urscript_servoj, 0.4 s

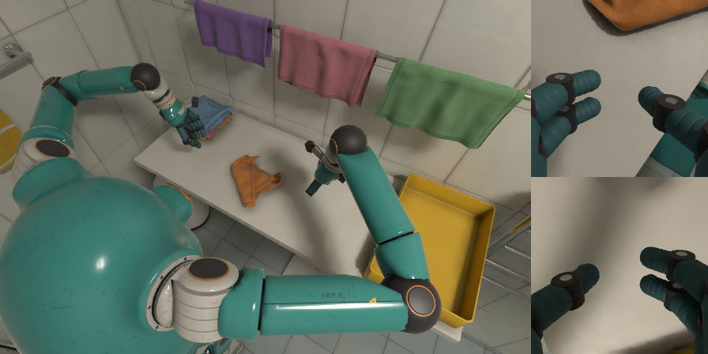R joints 67 74 -37 114 -87 87 -118, 457 -231 1004, 16 24 -96, 98 -15 13, 30, tips 0 -24 145, 12 23 146, -12 23 146. L joints 62 73 -32 131 -90 81 -75, 397 164 1001, 20 -35 -91, -82 -57 4, 27, tips 0 23 146, 12 -22 147, -12 -22 147. Torso joints 465. Base. Camera -12 -407 1667, 48 37 -79, 58 -81 -2
servoj([1.1694, 1.2969, -0.6423, 1.9981, -1.5200, 1.5246, -2.0599]) # right
rq_move(195) # right
set_thumb([0.000, -0.024, 0.145]) # right
set_index([0.012, 0.023, 0.146]) # right
set_middle([-0.012, 0.023, 0.146]) # right
servoj([1.0821, 1.2678, -0.5656, 2.2813, -1.5707, 1.4220, -1.3120]) # left
rq_move(200) # left
set_thumb([0.000, 0.023, 0.146]) # left
set_index([0.012, -0.022, 0.147]) # left
set_middle([-0.012, -0.022, 0.147]) # left
set_torso([0.465])
set_base([0.000, 0.000, 0.0000])

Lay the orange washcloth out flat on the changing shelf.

servoj([1.2994, 1.0780, -0.7793, 1.8488, -1.5714, 1.6470, -2.0486]) # right
set_middle([-0.012, 0.024, 0.146]) # right
servoj([1.0826, 1.2679, -0.5653, 2.2827, -1.5707, 1.4227, -1.3102]) # left
rq_move(199) # left
set_thumb([0.000, 0.024, 0.145]) # left
set_index([0.012, -0.023, 0.146]) # left
